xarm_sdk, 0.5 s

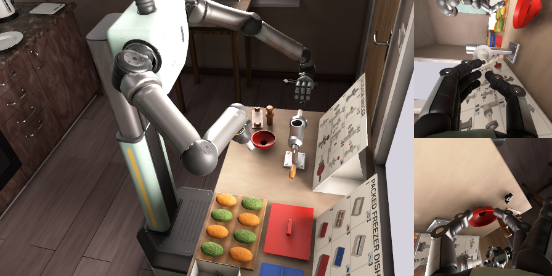R 365 -19 92, 8 44 -90, -74 63 24, 38, tips 0 -29 145, 23 103 129, 0 27 146, -23 103 129. L 567 212 147, -3 -100 -1, 1 1 -100, 5, tips 0 13 145, 23 -11 147, 0 -10 147, -23 -11 147. Base. Camera 613 -1110 1154, -26 69 -67, 96 25 -11
right.set_servo_cartesian([365.0, -19.0, 91.9, 164.9, 22.0, -136.0])
right.set_gripper_position(254)
right.move_thumb(0.0, -28.6, 145.0)
right.move_index(23.0, 102.5, 129.1)
right.move_middle(0.0, 26.8, 146.4)
right.move_ring(-23.0, 102.5, 129.1)
left.set_servo_cartesian([566.5, 211.8, 146.6, -90.4, 0.7, 178.2])
left.set_gripper_position(36)
left.move_thumb(0.0, 12.6, 144.9)
left.move_index(23.0, -10.9, 146.8)
left.move_middle(0.0, -10.4, 146.7)
left.move_ring(-23.0, -10.9, 146.7)
base.move(0.0, 0.0, 0.0)

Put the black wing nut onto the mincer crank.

right.set_servo_cartesian([336.5, 79.2, 70.0, 177.3, 4.4, -142.2])
right.set_gripper_position(256)
right.move_thumb(0.0, -29.4, 144.8)
right.move_index(23.0, 102.7, 128.7)
right.move_middle(0.0, 26.4, 146.8)
right.move_ring(-23.0, 102.6, 128.8)
left.set_servo_cartesian([566.4, 213.5, 146.5, -90.3, 0.7, 178.2])
left.set_gripper_position(39)
left.move_thumb(0.0, 12.7, 145.3)
left.move_index(23.0, -11.1, 147.0)
left.move_middle(0.0, -10.7, 146.9)
left.move_ring(-23.0, -10.6, 147.0)
